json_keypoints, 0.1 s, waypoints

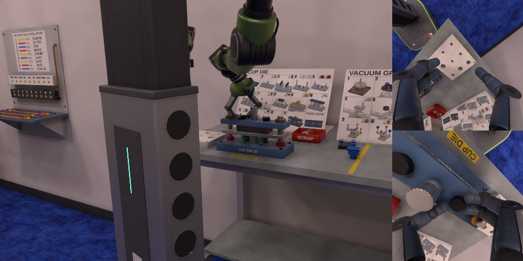R 400 188 117, 0 0 -100, -87 48 0, 23, tips 0 -23 129, 12 19 131, -12 17 131. L 319 428 204, 0 0 -100, 51 86 0, 65, tips 0 42 145, 12 -40 146, -12 -41 146. Base. Camera -558 -728 387, 61 76 -23, 77 -63 -5
{"right": {"points": [400.3, 188.3, 236.8, 419.2, 177.9, 116.8, 381.5, 198.8, 116.8], "thumb": [0.0, -22.5, 129.2], "index": [11.5, 18.9, 130.7], "middle": [-11.5, 16.5, 130.8]}, "left": {"points": [318.6, 428.3, 324.1, 340.2, 464.6, 204.1, 297.0, 391.5, 204.2], "thumb": [0.0, 41.6, 145.1], "index": [11.5, -40.2, 146.2], "middle": [-11.5, -40.7, 146.1]}, "base": [0.0, 0.0, 0.000]}

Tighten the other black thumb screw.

{"right": {"points": [400.4, 188.5, 236.5, 429.6, 172.6, 116.5, 371.6, 204.7, 116.5], "thumb": [0.0, -32.5, 129.2], "index": [11.5, 30.9, 130.8], "middle": [-11.5, 31.6, 130.8]}, "left": {"points": [319.1, 428.1, 324.4, 340.6, 464.5, 204.2, 296.4, 390.7, 204.7], "thumb": [0.0, 42.2, 144.9], "index": [11.5, -41.1, 146.0], "middle": [-11.5, -41.1, 145.9]}, "base": [0.3, -0.3, 0.000]}
